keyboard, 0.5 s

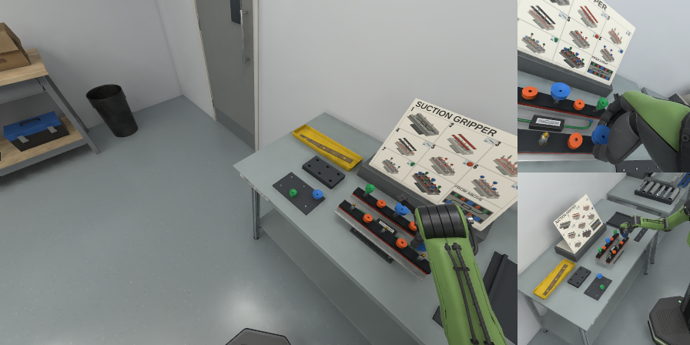R 454 572 249, 0 100 0, 96 0 26, 26, tips 15 25 124, 23 66 125, 7 67 125, -11 43 56. Base. Camera 1598, 0 74 67, 100 0 0

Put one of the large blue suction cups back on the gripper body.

> d19 r5 s16 e11 x15
